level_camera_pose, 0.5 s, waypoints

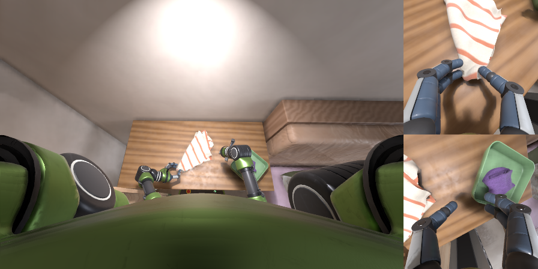R 179 877 239, 27 96 9, 91 -23 -34, 49, tips 0 -34 146, 12 33 147, -12 33 146. L -167 981 183, 50 71 50, 70 0 -71, 29, tips 0 24 145, 12 -22 146, -12 -22 146. Base. Head 0 66. Camera 1821, 0 91 41, 100 0 0
R545719310527596509591477466049t500500500i500500500m500500500 L458745296550571550570500429029t500500500i500500500m500500500 B500500500 E500500

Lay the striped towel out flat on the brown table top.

L460735302544579544578492438035t500503500i500497500m500497500
